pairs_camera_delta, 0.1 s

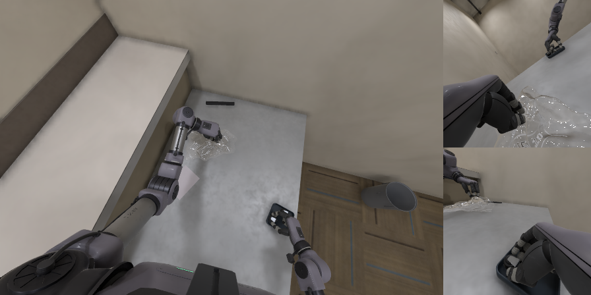R 254 343 710, -50 6 87, 27 -94 22, 23, tips 15 24 125, 22 65 125, 5 60 125, -11 40 66, -27 37 60. L -24 -37 793, 33 41 85, -92 -6 39, 0, tips 15 -35 124, 21 -49 125, 5 -46 125, -12 -43 56, -28 -40 51. Base. Camera 810, 0 -36 -93

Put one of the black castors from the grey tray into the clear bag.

R: position x=+0 y=+0 z=+0 grip=-4 thumb thumb_x=+0 thumb_y=+1 thumb_z=+0 index index_x=+0 index_y=-1 index_z=+0 middle middle_x=+0 middle_y=-5 middle_z=+0 ring ring_x=+0 ring_y=+0 ring_z=+0 little little_x=+0 little_y=-1 little_z=+0 | L: thumb thumb_x=+2 thumb_y=-18 thumb_z=-7 index index_x=-1 index_y=+9 index_z=-4 middle middle_x=+0 middle_y=+7 middle_z=-4 ring ring_x=+0 ring_y=+0 ring_z=+0 little little_x=+0 little_y=+1 little_z=+1 | base forward=+0 left=+0 turn_left=+0.0
